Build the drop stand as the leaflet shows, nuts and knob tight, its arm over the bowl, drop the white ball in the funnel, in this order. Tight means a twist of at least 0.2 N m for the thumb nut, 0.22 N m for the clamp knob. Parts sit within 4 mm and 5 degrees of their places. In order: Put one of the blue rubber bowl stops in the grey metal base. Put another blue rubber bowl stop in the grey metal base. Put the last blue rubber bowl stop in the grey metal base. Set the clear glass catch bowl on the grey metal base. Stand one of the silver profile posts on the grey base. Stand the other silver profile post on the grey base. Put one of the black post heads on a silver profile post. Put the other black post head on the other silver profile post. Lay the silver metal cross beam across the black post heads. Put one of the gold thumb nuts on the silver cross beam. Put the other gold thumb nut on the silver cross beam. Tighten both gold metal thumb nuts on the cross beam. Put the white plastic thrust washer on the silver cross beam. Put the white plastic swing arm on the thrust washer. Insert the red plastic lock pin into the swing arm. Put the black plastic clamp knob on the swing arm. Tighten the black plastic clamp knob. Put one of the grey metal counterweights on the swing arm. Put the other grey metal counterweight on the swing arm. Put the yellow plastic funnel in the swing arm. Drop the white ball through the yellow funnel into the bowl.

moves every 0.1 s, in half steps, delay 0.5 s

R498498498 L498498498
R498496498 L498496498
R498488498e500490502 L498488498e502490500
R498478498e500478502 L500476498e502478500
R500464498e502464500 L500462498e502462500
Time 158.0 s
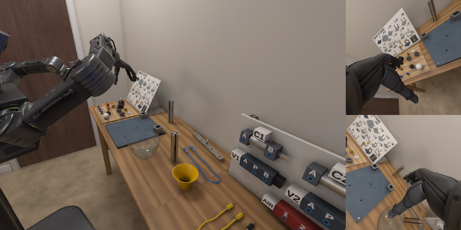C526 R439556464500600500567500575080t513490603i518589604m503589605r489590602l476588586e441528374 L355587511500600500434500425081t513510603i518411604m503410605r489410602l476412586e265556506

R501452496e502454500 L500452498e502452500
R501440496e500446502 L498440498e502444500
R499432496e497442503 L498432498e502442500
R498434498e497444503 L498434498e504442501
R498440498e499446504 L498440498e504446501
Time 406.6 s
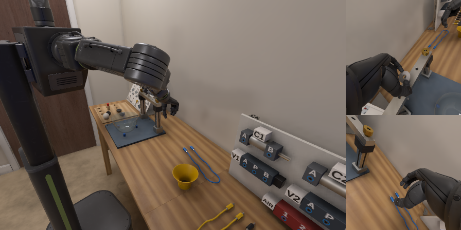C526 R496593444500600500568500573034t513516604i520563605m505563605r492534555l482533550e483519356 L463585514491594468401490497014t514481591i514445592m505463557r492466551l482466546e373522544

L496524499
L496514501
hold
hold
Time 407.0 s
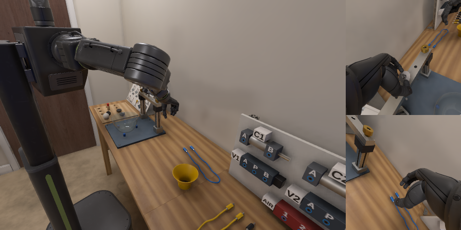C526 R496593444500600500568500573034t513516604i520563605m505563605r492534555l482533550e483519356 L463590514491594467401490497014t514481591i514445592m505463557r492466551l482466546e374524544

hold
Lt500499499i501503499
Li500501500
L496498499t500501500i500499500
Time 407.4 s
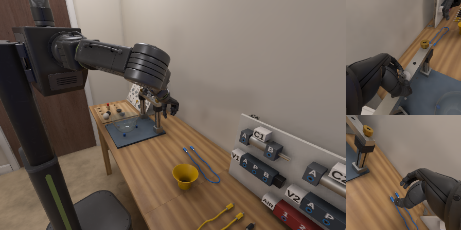C526 R496593444500600500568500573034t513516604i520563605m505563605r492534555l482533550e483519356 L463594514491594467401490497014t514481591i514445592m505463557r492466551l482466546e374526543

Lt500502500
Lt500503500i500498500
Lt499503500i499497500
Lt499505500i499493500m500500501r500500501l500500501
Lt499502500m500500503r500500502
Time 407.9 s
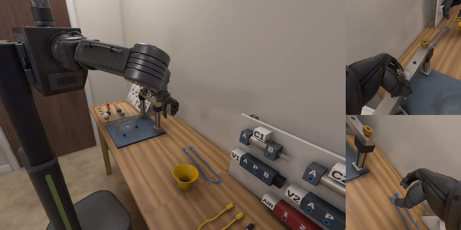C526 R496593444500600500568500573034t513516604i520563605m505563605r492534555l482533550e483519356 L463595514491594467401490497014t514481590i515444592m505463557r492466551l482466546e374527543

Lm500500504r500500503l500500501
Lt500499500i500499499m500500504r500500502l500500501
Lr500500502l500500501
Ll500500501
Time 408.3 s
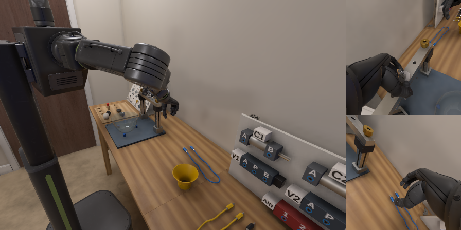C526 R496593444500600500568500573034t513516604i520563605m505563605r492534555l482533550e483519356 L463595514491594467401490497018t514483590i514442592m505463557r492466551l482466546e374526543

Lr500501502l501501502
L496492499
L496482499l500501502
L496462499l500500501
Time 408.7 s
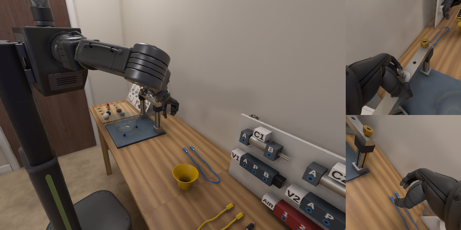C526 R496593444500600500568500573034t513516604i520563605m505563605r492534555l482533550e483519356 L463595514491594467401490497023t513485590i513436592m505463561r492466553l482466547e374526543

L496442499
L498420500
L496408499e494450507
L498416500
L496436499
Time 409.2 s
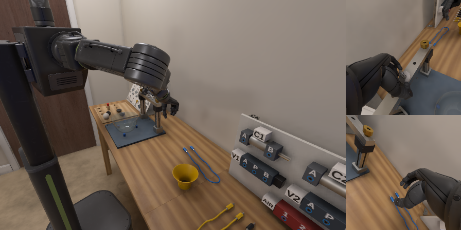C526 R496593444500600500568500573034t513516604i520563605m505563605r492534555l482533550e483519356 L463593514491594467401490497023t513485590i514437591m505463562r492467556l482467550e374526543

L498462500
hold
L498492500
hold
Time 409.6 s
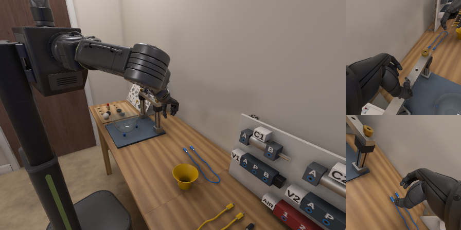C526 R496593444500600500568500573034t513516604i520563605m505563605r492534555l482533550e483519356 L463581514492594467401490497023t513485590i514437591m505463562r492467556l482467550e372520545

hold
hold
B498498500
B494493500
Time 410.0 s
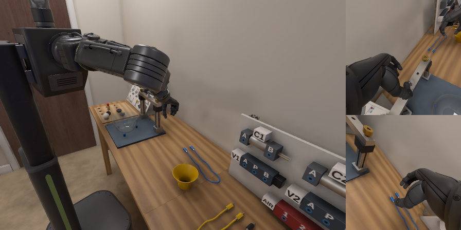C526 R496593444500600500568500573034t513516604i520563605m505563605r492534555l482533550e482520356 L463575514491594467401490497023t513485590i514437591m505463562r492467556l482467550e372516545

B487485500
B480476501
B473468501
B467461501
B462455500
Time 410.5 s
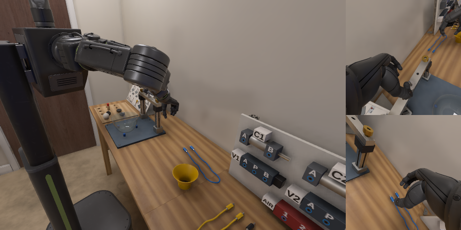C526 R496593443500600500568500573034t513516604i520563605m505563605r492534555l482533550e482520356 L463575514491594467401490497023t513485590i514437591m505463562r492467556l482467550e372516545

B459451501
B457448501
L498500500 B455446501
B454445501
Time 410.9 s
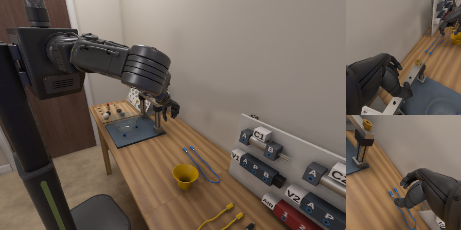C526 R497592433500600500568500573034t513516604i520563605m505563605r492534555l482533550e483520344 L463575503492594467401490497023t513485590i514437591m505463562r492467556l482467550e372515533

B455446501
B457449501
B460452501
B464457501
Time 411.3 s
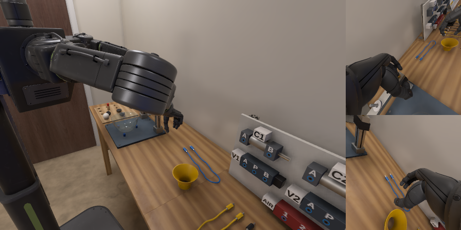C526 R500593407500600500568500573034t513516604i520563605m505563605r492534555l482533550e486520319 L466574477492594467401490497023t513485590i514437591m505463562r492467556l482467550e375516508

B469463501
B475471501
B482479500
B489487500
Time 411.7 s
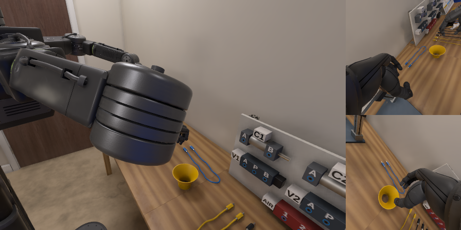C526 R503593378500600500568500573034t513516604i520563605m505563605r492534555l482533550e490520291 L469574448492594467401490497023t513485590i514437591m505463562r492467556l482467550e378516480

B496494500
B500493500
B501484500
B500472500
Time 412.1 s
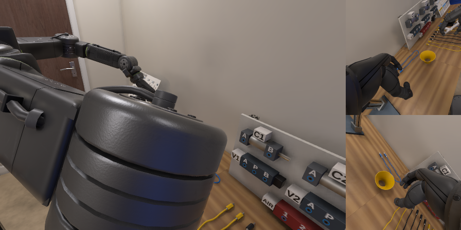C526 R505593358500600500568500574034t513516604i520563605m505563605r492534555l482533550e492520272 L471574428492594467401490496023t513485590i514437591m505463562r492467556l482467550e379516459

B500462500
B501454500
B501447501
B501443501
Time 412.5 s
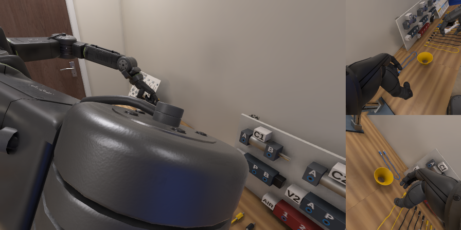C526 R506592354500600500568500574034t513516604i520563605m505563605r492534555l482533550e494520267 L471575424492594467401490496023t513485590i514437591m505463562r492467556l482467550e380516455

B501440500
B501439500
B500439500
B500443500
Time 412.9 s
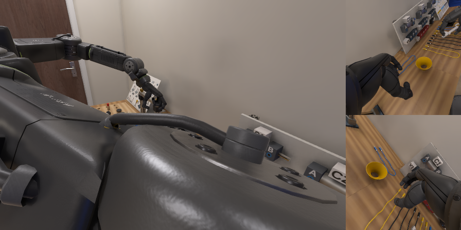C526 R516592344500600500568500574034t513516604i520563605m505563605r492534555l482533550e503520257 L482574414492594467401490496023t513485590i514437591m505463562r492467556l482467550e391516445

B501448500
B501455500
B500464500
B500474500
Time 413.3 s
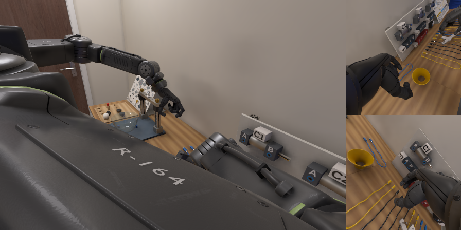C526 R534593328500600500568500574034t513516604i520563605m505563605r492534555l482533550e521520241 L500575398492594467401490496023t513485590i514437591m505463562r492467556l482467550e409516428

B500485500
hold
hold
hold
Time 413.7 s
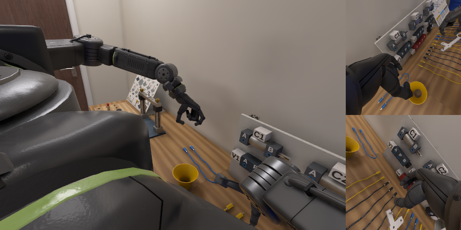C526 R550593313500600500568500574034t513516604i520563605m505563605r492534555l482533550e537520226 L516574383492594467401490496023t513485590i514437591m505463562r492467556l482467550e424516414

hold
hold
hold
hold
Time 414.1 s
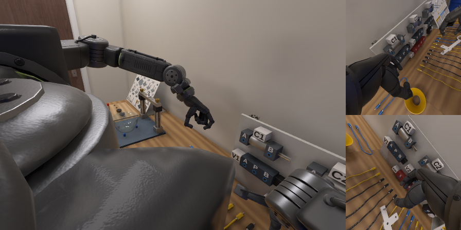C526 R556593308500600500568500574034t513516604i520563605m505563605r492534555l482533550e543520221 L521575378492594467401490496023t513485590i514437591m505463562r492467556l482467550e429516409

hold
hold
R496492501500496500500
R498486500500488500500
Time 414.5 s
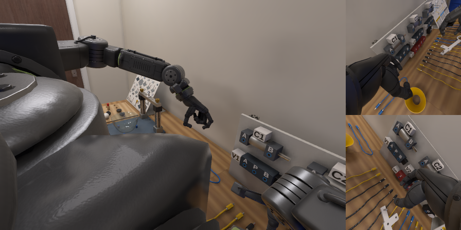C526 R555593309500600500568500574034t513516604i520563605m505563605r492534555l482533550e542520221 L521575378492594467401490496023t513485590i514437591m505463562r492467556l482467550e430516409

R498474500500478500500
R498464500500468500500
R496456499500460500500
R497456497500454500500
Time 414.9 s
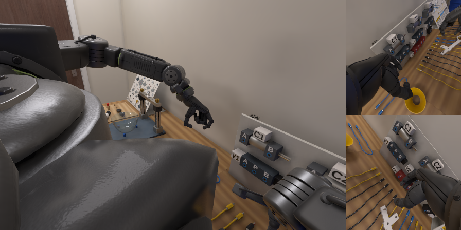C526 R555593308500600500568500574034t513516604i520563605m505563605r492534555l482533550e542520221 L521575378492594467401490496023t513485590i514437591m505463562r492467556l482467550e430516409

R499466494500452500500
R501482488500450500500
R504502482502450500500
R505518477502450500500
